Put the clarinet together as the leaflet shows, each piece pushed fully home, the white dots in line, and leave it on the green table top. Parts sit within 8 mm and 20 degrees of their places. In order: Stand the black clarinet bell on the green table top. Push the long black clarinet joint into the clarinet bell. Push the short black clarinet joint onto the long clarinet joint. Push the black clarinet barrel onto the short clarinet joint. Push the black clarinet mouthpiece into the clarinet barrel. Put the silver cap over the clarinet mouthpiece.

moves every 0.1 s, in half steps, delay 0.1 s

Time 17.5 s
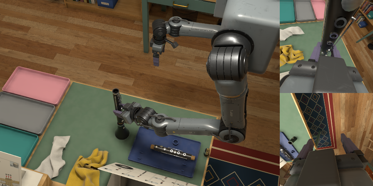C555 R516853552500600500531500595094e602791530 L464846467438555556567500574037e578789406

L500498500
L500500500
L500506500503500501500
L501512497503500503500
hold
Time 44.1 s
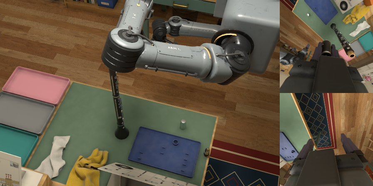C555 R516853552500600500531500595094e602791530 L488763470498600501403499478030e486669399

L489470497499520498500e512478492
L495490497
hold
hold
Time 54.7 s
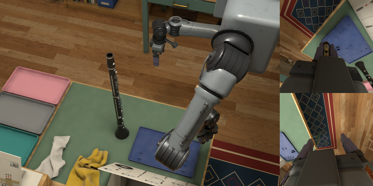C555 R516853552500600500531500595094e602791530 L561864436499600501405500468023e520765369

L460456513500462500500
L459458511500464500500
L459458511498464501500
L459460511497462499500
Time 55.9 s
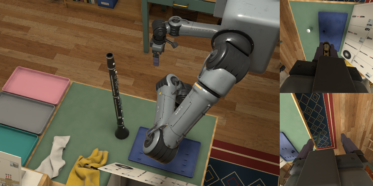C555 R516853552500600500531500595094e602791531 L532837445499600500462500408023e505758377

L456464512499462498500e444448527
L456464512500462500500e454450519
L456462512500462500500e459452517
L456460514500464500500e459448517
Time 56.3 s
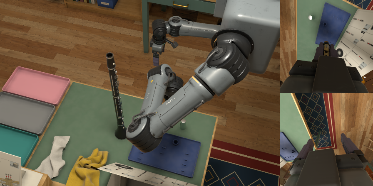C555 R516853552500600500531500595094e602791530 L522828447500600500490500400023e494747381

L456460514500464500500e462444519
L456462514499462498500e464438518
L458460514499462498500e465434516
L458458512500464500500e470430516
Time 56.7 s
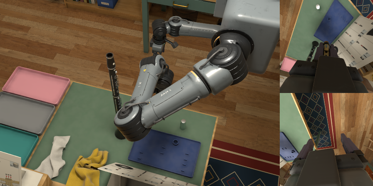C555 R516853552500600500531500595094e602791530 L513820450500600500519500402023e486734385

L458454512500464500500e475430513
L458452512500462500500e478428511
L459452511500462500500e482426508
L463452508500466500500e487428506
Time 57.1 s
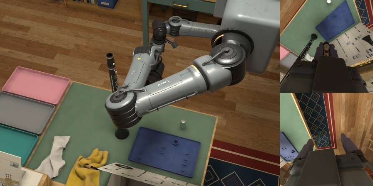C555 R516853552500600500531500595094e602791530 L504809453500600500546500411023e481718387

L477468506500478500500e493452504
Le497480503
hold
L500500500500500500500
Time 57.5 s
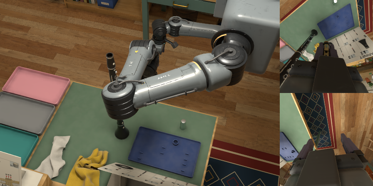C555 R516853552500600500531500595094e602791530 L501805453500600500554500416023e480711388

L498498501500498500500
L487482504500486500500e497472503
Re499502498 L471460509500472500500e496442508
L467448509500464500500e499432504
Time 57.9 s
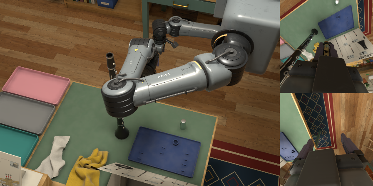C555 R516853552500600500531500595094e602792530 L498801454500600500563500422023e480705389

L471448507499462498500e503438501
L475448506499462498500e506440504
L475446508500462500500e507450502
L477442507500464500500e510446499
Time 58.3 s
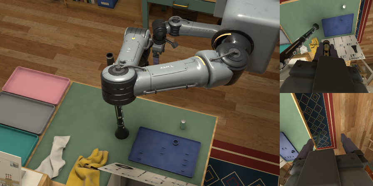C555 R516853552500600500531500595094e602791531 L492789456500600500583500444023e481692389

L481442506500464500500e512446498
L483442506500462500500e514450498
L485442505499462498500e516446499
L489440504500464500500e518450498
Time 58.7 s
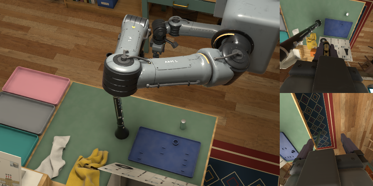C555 R516853552500600500531500595094e602791530 L488776457501600500595499470023e484680389

L490438503500464500500e520452498
L494438502499462498500e524448496
L494438502500462500500e523454494
L496440501500464500500e521462493
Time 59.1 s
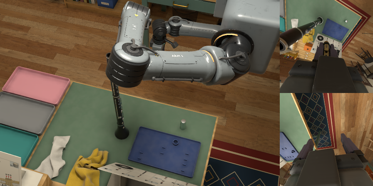C555 R516853552500600500531500595094e602791530 L486763458500600500600500498023e489670387

L496440501500464500500e526456496
L496438501500462500500e528456497
L496436501499462498500e530458496
L492438502499464498500e532456500
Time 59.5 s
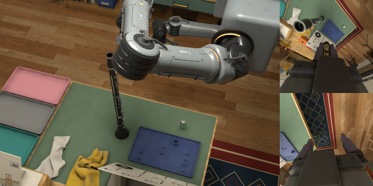C555 R516853552500600500531500595094e602791530 L486749458501600500596499527023e495660386

L490440501500464500500e530460501
L487442504500464500500e529460505
L481446506500462500500e527462512
L470452512500462500500e516474518
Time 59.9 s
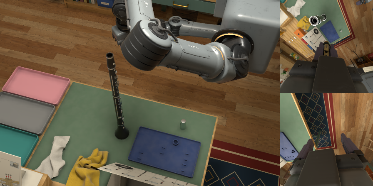C555 R516853552500600500531500595094e602791530 L483736459501600501585499553023e502651387

L461460515500464500500e504484524
L452478520500466500500e492494534
L442498523500468500500e483502539
L440526524500480500500
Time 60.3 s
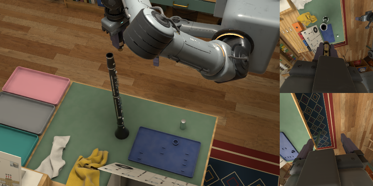C555 R516853552500600500531500595094e602791531 L472731463501600501568499573023e500650394

L446548522
L466550513
L486538502
L496520499
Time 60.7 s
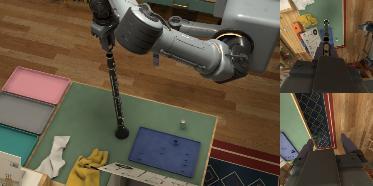C555 R516853552500600500531500595094e602791530 L464740466501600501566499575023e495654399

hold
L500500500
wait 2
L501504502
L499508504
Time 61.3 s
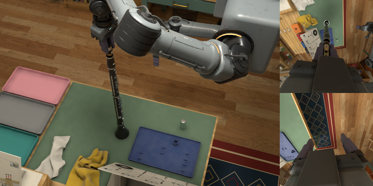C555 R516853552500600500531500595094e602791530 L464742466501600501566499575023e494655399

L499512504
L501514502
L500512500
hold
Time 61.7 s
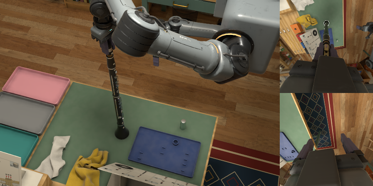C555 R516853552500600500531500595094e602791530 L464744466501600501566499575023e493656399

hold
L502510499
L502522499
L503526501
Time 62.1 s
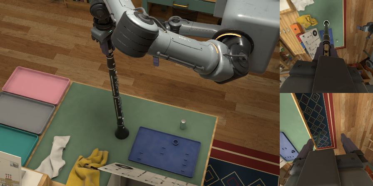C555 R516853552500600500531500595094e602791530 L464746466501600501566499575023e493657399

L500526500e496506506
L500528500
L502524499
hold
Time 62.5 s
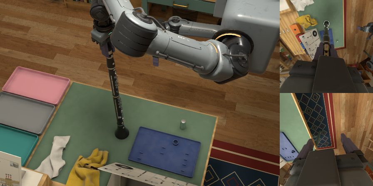C555 R515853552500600500531500595094e602791530 L464748467500600501566499575023e493657400

hold
L504512499500500500515
L504502499500500500517
L502500499
hold
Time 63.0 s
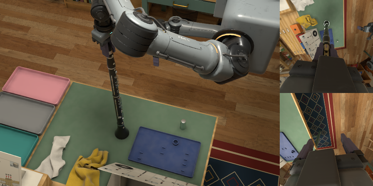C555 R516853552500600500531500595094e602791530 L464748467500600500566500575023e493657400

hold
hold
hold
L503498497500500500508
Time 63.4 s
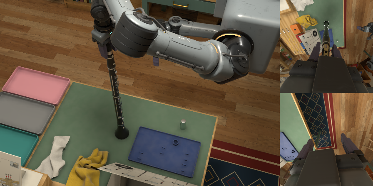C555 R516853552500600500531500595094e602791530 L464748467500600501566499575040e493657400

L526494477
L551488458500500500504
L577488458500502500500e525492441
L593498470499506498500e524492452
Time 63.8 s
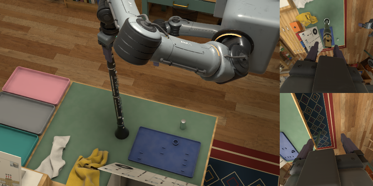C555 R516853552500600500531500595094e602791530 L474746460500600501567500575052e496656390

L597520487499508498500e510500473
L591546502499510498500e493510498
L568574507500510500500e474524517
L544594505500510500500e463536529
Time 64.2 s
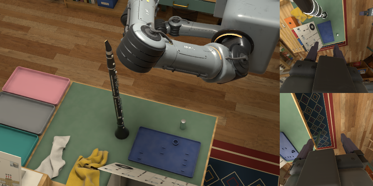C555 R516853552500600500531500595094e602791530 L493755459500600500572500570052e495659389

L524606503499510498500e456548533
L513608502499508498500e457554535
L505610503502508499500
L501610502503510501500e456588525
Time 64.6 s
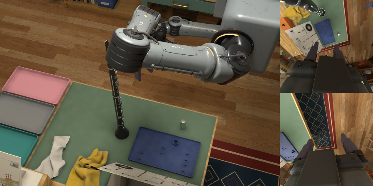C555 R516853552500600500531500595094e602791530 L497779459501600500576499565052e486671397

L506610504501510502500e455608523
L513610506500510500500e464608526
L521610508500508500500e475598531
L530606507501508502500e482602529
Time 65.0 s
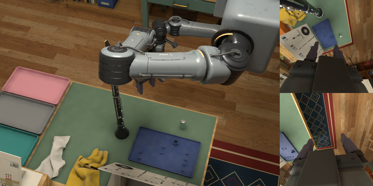C555 R516853552500600500531500595094e602791530 L499803460501600500581499559052e478693403

L539602510501510502500e488598533
L544600513500510500500e493590538
L549598514500510500500e504604530
L553596514502508499500
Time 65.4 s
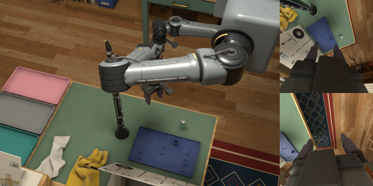C555 R516853552500600500531500595094e602791531 L509826463501600500585500553052e476715411

L559592514502508499500
L561586518501510502500e521588537
L565582519501510502500e531596530
L570582515500508500500e536588532
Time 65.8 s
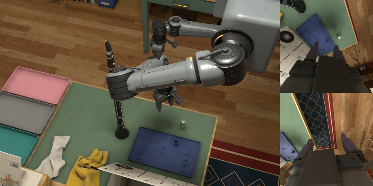C555 R516853552500600500531500595094e602791530 L522846467500600500588500547052e481736418

L570584515500508500500
L567586518500510500500e548586524
L563586519500510500500
L556584517502508499500e554574516
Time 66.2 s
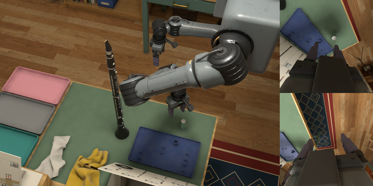C555 R516853552500600500531500595094e602791530 L537865470501600499591500541052e492754425

L540574514503508501500e550562505
L526560508
L512534504500502500500
hold
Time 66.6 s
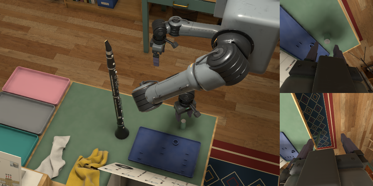C555 R516853552500600500531500595094e602791530 L544878473500600500593500537052e500764427

L498500501
hold
L500504500
L502526499
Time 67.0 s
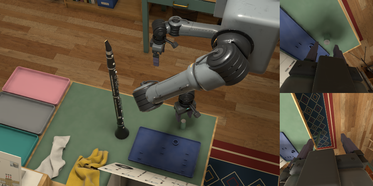C555 R516853552500600500531500595094e602791530 L543878473500600500593500537052e500764427

L503552501e530530490
L505568503
L504574499e544538500
L501564502e541534497
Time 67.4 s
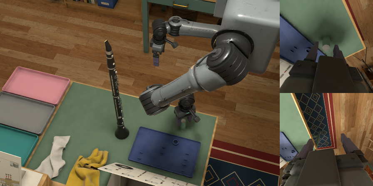C555 R516853552500600500531500595094e602791530 L544892473500600500593500537052e509772427

L500548500502500499460
L499526503502500499460
L499510503500500500460
L500502500500500500460
